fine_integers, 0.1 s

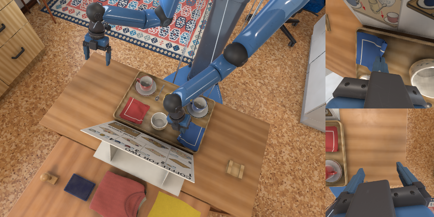R 431 -480 136, 34 0 -94, 17 -98 6, 94. L 555 32 47, 1 35 -94, 0 -94 -35, 2. Base. Camera 891 6 926, -41 -11 -91, -40 91 7
43077,-47960,13645,30500,2705,5302,9395,55496,3173,4671,-27807,45,-86,224,0,0,0

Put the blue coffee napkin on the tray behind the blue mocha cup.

43050,-47977,13652,30501,2706,5305,9395,55500,2295,3831,-27619,61,-2,0,3,14,3
